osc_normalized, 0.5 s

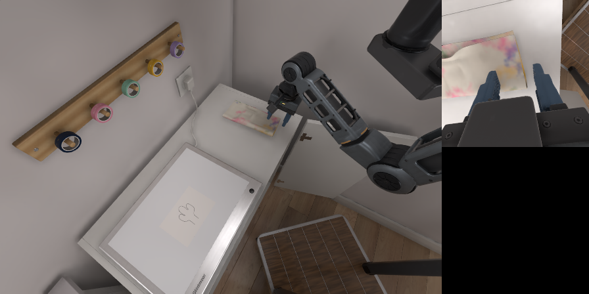R 669 187 855, 4 4 -100, -71 -71 -6, 50. Camera 242 479 1446, 51 -9 -85, -22 -97 -4

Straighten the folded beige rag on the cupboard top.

[0.010, -0.008, -0.206, -0.057, 0.069, -0.001, -0.07]
